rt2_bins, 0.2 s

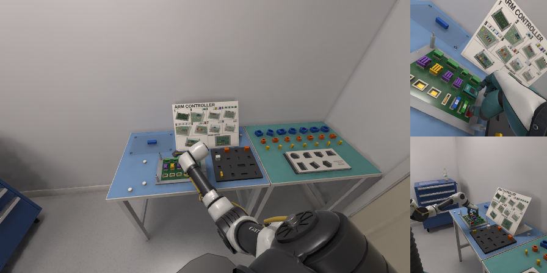R 557 -349 81, 1 0 -100, 86 -51 0, 24, tips 15 20 124, 15 74 126, 6 44 74, -10 40 66, -21 39 60. Base. Head -36 40. Camera 68 -53 761, 61 -45 -65, -59 -81 1

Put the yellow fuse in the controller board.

0 124 107 128 128 128 129 191 128 128 128 128 128 128 128 128 128 128 128 128 128 128 128 128 128 128 128 128
